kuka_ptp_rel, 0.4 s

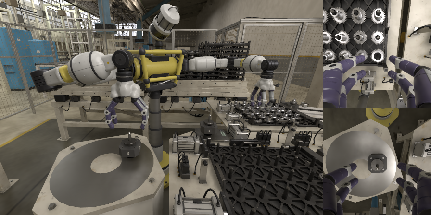R joints 77 75 -63 124 95 -104 -4, 515 -520 974, 0 0 -100, 61 79 0, 141, tips 29 -83 235, 29 83 235, -29 83 234, -29 -83 235. L joints 97 58 -96 88 -86 90 -9, 747 564 919, 1 0 -100, 77 -64 1, 81, tips 30 53 234, 29 -54 235, -29 -53 234, -29 53 234. Torso joints 595. Camera 1236 -818 1341, -76 55 -34, 59 81 0

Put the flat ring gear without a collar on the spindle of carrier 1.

R: GRIP(140.4)
L: PTP_REL {A1 -4.28, A2 -0.59, A3 -0.76, A4 -0.96, A5 -2.31, A6 -4.20, A7 -0.30}
L: GRIP(80.8)
